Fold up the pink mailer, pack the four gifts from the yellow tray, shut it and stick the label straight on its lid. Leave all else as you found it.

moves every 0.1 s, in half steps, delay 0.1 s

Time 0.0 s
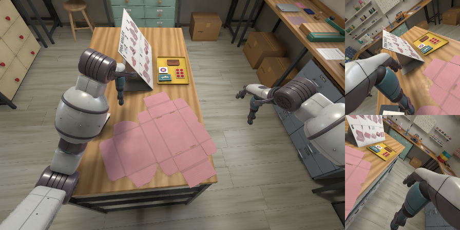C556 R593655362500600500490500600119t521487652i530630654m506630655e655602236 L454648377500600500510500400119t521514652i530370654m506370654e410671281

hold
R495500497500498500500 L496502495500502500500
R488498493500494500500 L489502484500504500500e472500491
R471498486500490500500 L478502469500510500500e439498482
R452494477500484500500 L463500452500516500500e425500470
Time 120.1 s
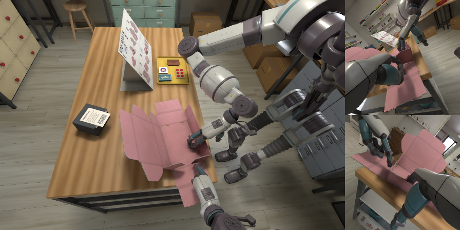C556 R552691335492600497404491474119t522486652i530629654m506630655e535646449 L540690282492597524532525409000t544404617i540364649m508450580e651632209

L526512435516488509500
L526514435519488508500
L526514433519488508500e554484493
L525522438521490508500
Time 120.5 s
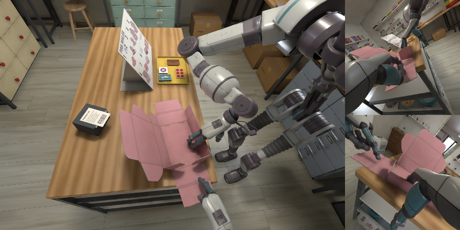C556 R552691335492600497404491473119t522486652i530629654m506630654e535646449 L545692269485593533538537415000t544404617i540364650m508450580e665629207

L520526446524492511500
L517532451528492512500
L512536452527492514500
L514538454527494514500
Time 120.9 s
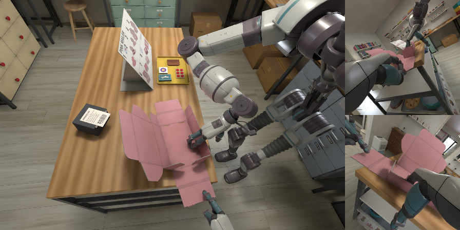C556 R552691335492600497404491473119t522486652i530629654m506630654e535646449 L549697259475585547540553425000t544404617i540364650m508450580e674630207

L513540458527494514500e518572537
L509550469529496515500e513600556
L505566483528498517500e499624573
L500572494528500517500e483630585
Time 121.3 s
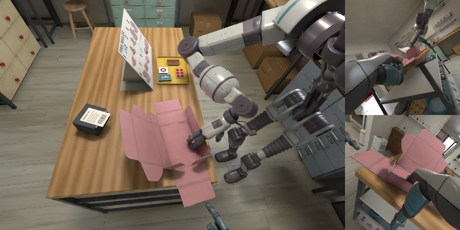C556 R552691335492600497404491474119t522486652i530629654m506630654e535646449 L551704252464571561535571439000t544404617i540364650m508450580e678643214

L494570505527500514500e471624591
L488550526520500510500e474604586
L486532548513502506500e484572566
L485516558
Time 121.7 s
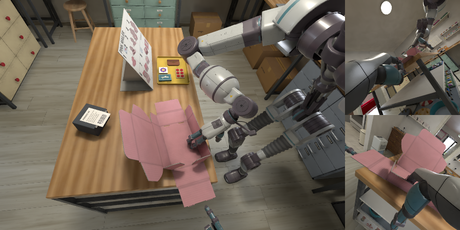C556 R552691335492600497404491474119t522486652i530629654m506630654e535646449 L550715254458556571528583452000t544404617i540364650m508450580e674667231

L485508552504500501500
Rm500495502 L487504536504500501500
L491504522
L495502511
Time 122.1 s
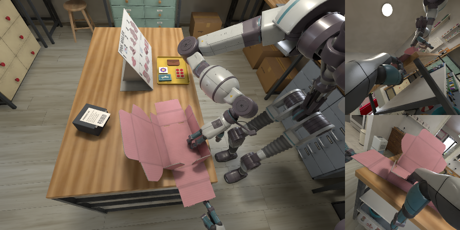C556 R552691335492600497404491474119t522486652i530629654m506630654e535646449 L547716263458553573527585454000t544404617i540364650m508450580e673673238

hold
hold
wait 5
L498496499
L498490501
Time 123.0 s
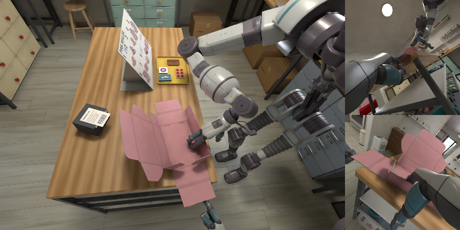C556 R552691335492600497404491474119t522486652i530629654m506630655e535646449 L547717264458553573527585454000t544404617i540364650m508450580e673674238

L498480501
L499472502
L499464504e515498500
L498462508i500499499e514506510
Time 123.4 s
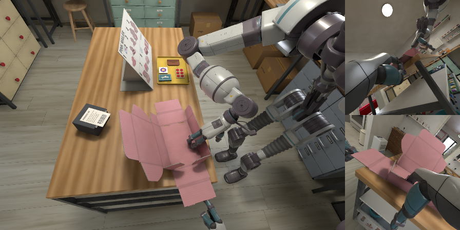C556 R552691335492600497404491474119t522486652i530629654m506630655e535646449 L547712264458553573527585454000t544404617i540364650m508450580e674673237

L497460511e512506508
L495458511500500500500i500500499
L495458511498500499500
Rm500495501 L493458515498500499500
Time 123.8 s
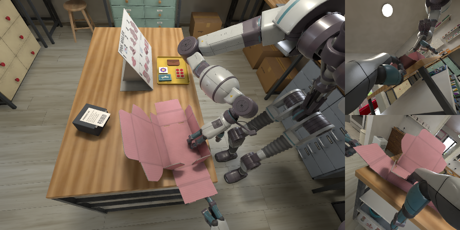C556 R552691335491600497404491474119t522486652i530629654m506630655e535646449 L546704266458554573527584454000t544404617i540365649m508450580e676673238

L494462521496500499500i500500501
L493464525497500497500
L494466527495500496500i500498500e509482484
L494470527495500496500i500497499e509482484
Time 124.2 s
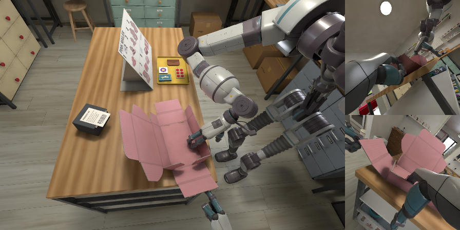C556 R552691335492600497404491474119t522486652i530629654m506630654e535646449 L545696271459556572528583451000t544404617i540366651m508450580e678671236

L493474531493500496500e505482483
L490480534489500495500
L488486540487500494500i501498499
L487492542486500492500
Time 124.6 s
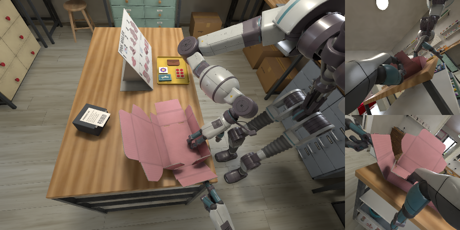C556 R552691335492600497404491474119t522486652i530629654m506630654e535646449 L544691277461562568531578446000t544404617i540364650m508450580e679667232

L490498541484498491500i500498499
L490500539482498490500i500498499
L490502539482500490500e485468473
L489504536481500488500i500504501e480466469
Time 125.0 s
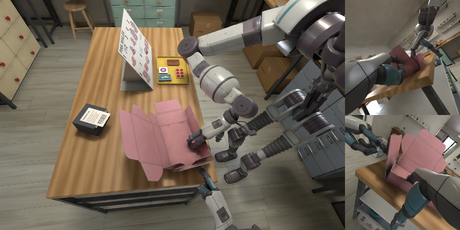C556 R553691335492600497404491474119t522486652i530629654m506631654e535646449 L542691285465571561536570439000t544404617i540356646m508450580e678664229

Rm501495502 L491506529482500490500i500505502e483472474
L495508517485500494500i500508504
L496508507i499512506
Li499515507
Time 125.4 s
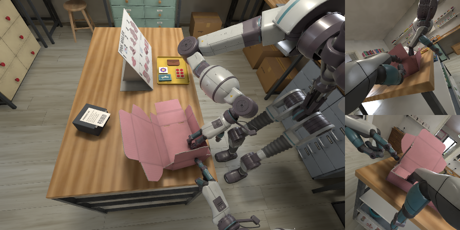C556 R553691335492600497404491474119t522486652i530629654m506631654e535646449 L541690289468577555539564433000t544404617i541349642m508450580e675659224

Li499517507
Rm500494502 Li499519508
Li499520508
Li498522509
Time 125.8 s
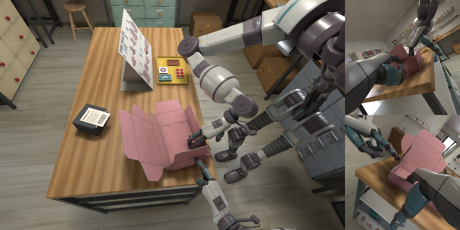C556 R553691335492600497404491474119t522486652i530629654m506631655e535646449 L541690290468577555539564433000t544404617i541351643m508450580e675659224

Li498524509
Rm500494501 Li498525510
Li498526510
Li498527510
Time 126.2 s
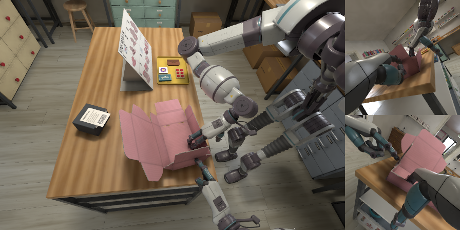C556 R553691335491600497404491474119t522486652i530629654m506631655e535646449 L541689289468576556538565434000t544404617i541353644m508450580e675659225

Li498528509
Li498529509
Li497530509
L500520500i497531509
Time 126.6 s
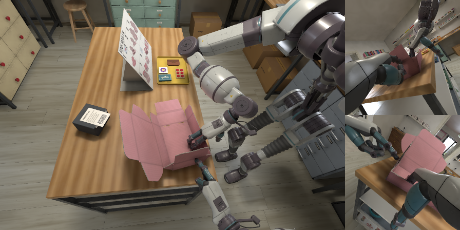C556 R553691335492600497404491474119t522486652i530629654m506631654e535646449 L541689289468576557538565435000t544404617i541355646m508450580e675659225

Li497532509
Li497534510
Rm500493502 Li497535510
Li497536510
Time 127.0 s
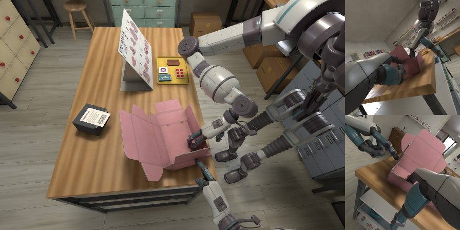C556 R553691335492600497404491474119t522486652i530629654m506631654e535646449 L541688289468575557538566435000t544404617i541357646m508450580e675660225

Li497538509
Rm500493501 Li497539509
Li496540509
Li496541509
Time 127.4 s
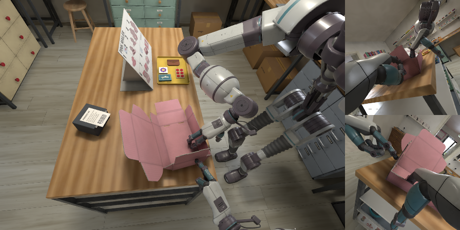C556 R553691335492600497404491474119t522486652i530629654m506631654e535646449 L541688289467575558538566436000t544404617i541359648m508450580e675660225

Li496541508
Rm500492502 Li496541508
hold
Li496541508
Li497542507
hold
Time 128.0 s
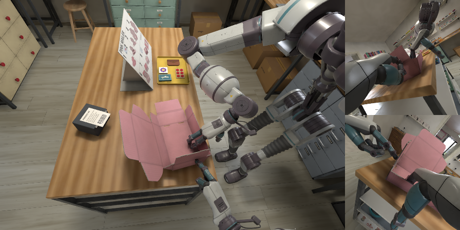C556 R553691335492600497404491473119t522486652i530629654m506631654e535646449 L541688289467574558538567436000t544404617i540360648m508450580e675660225

hold
hold
hold
hold
Rm500491502
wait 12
Rm500491502
hold
hold
hold
Rm500490501
hold
hold
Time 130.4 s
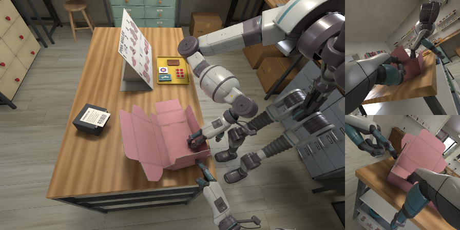C556 R552691335492600497404491473119t522486652i530629654m506630654e535646449 L541687289467574559538567437000t544404617i541362649m508450580e675660225

hold
hold
hold
hold
Rm500491502
hold
hold
hold
hold
hold
hold
hold
hold
Li496541507
hold
hold
hold
hold
Rm500490502
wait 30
R498502501502500492500
R493492502503500490500
R483474509502498488500m500492502
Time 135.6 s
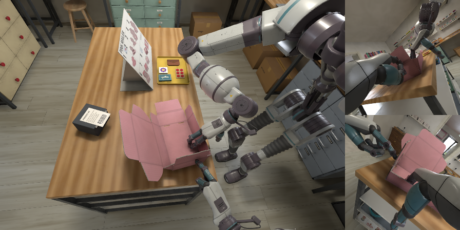C556 R552690335493600498404492473119t522486652i530629654m506627655e535646449 L541687289467574559538567437000t544404617i540362649m508450580e675660225

R470462518500498487500m500497501e491460537
R457466539497500491500m500506499e499452573
R449478558492500491500m500508498e515452603
R447486574490500493500m500507498e530454624
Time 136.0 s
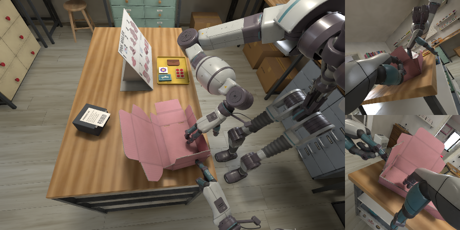C556 R547684341499600497404498473119t522486652i530629654m506625656e534640456 L541687289467574559538567436000t544404617i540362649m508450580e675660226

R445484578487500494500e539448629
R449488579483500493500e555444637
R451494579478500491500e575442646
R456502583469500491500e595438651
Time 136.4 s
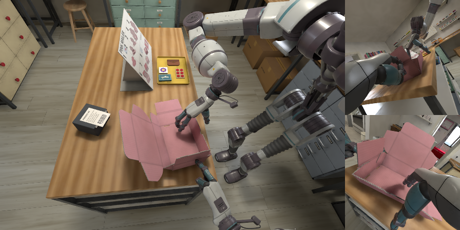C556 R537681356504599487404500473119t522486652i530629654m506630654e541630481 L541687289467574559538567437000t544404617i540362649m508450580e675660225

R459506588466500490500e606432647
R457506589466500490500e610424633
R452502590464500489500e610420614
R455504589464500489500e604422594
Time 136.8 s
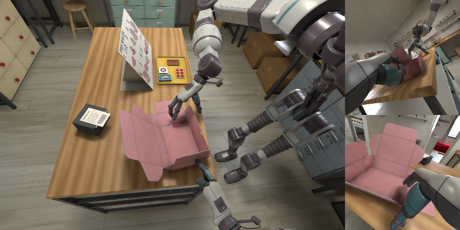C556 R529681372510594466404500472119t522486652i530629654m506630654e561617509 L541687289467574559538567437000t544404617i540362649m508450580e675660225

R458510584464500489500e591432573
R454510570464502489500
R449514558464502489500
R447518545462500489500
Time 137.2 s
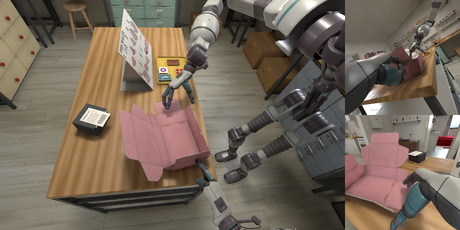C556 R521681386516582445404500472119t522486652i530629654m506630654e578603524 L541687289467574559538567436000t544404617i540362649m508450580e675660226

R447516532464500489500
R454512515473502492500
R467508498483502495500
R479508487489500497500
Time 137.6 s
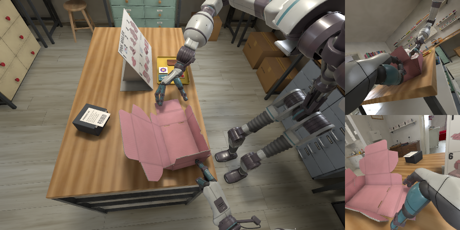C556 R513683391520567429404500472119t522486652i530629654m506630654e581600526 L541687289467574559538567436000t544404617i540362649m508450580e675660226

R479506485490500497500 Li497540507
R479506485490500497500
R479508487490500497500
R481508488492500498500e463480485
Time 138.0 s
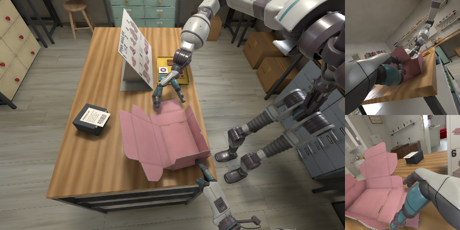C556 R509683388522561424404500472119t522486652i530629654m506630654e577601523 L541687289467574559538567437000t544404617i541362649m508450580e675660226

R483506489493500496500e460472480
R485504494495500496500e465470483
Re480482490
R496504499500500500500
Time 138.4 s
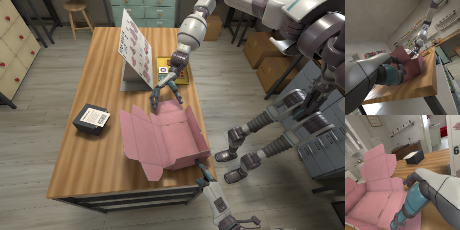C556 R506684386523557421404500472119t522486652i530629654m506630654e569596520 L541687289467574559538567437000t544404617i541361649m508450580e675660226

L499528502483500495500i496541507
hold
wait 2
R496502499
R494504498
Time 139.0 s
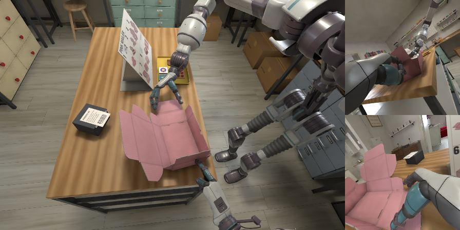C556 R507684386523557421404500472119t522486652i530629654m506630654e569596520 L541687289467574559538567437000t544404617i541362649m508450580e675660225

hold
hold
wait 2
Rt500495498i500508497m500503499
Rt499485493i500514492m500512493
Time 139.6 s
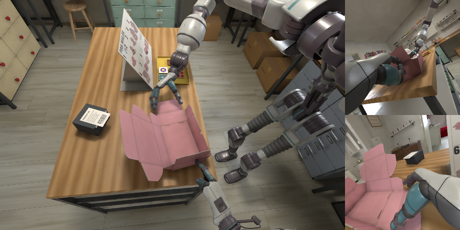C556 R506684386523557421404500472119t522486652i530629654m506630654e568596519 L541687289467574559538567437000t544404617i541362649m508450580e675660225

Rt499477487i500525483m500521486
Rt499476483i500523481m500522483
Rt499485486i500513488m500513488
Rt501493492i500507492m500510490 Li495540507
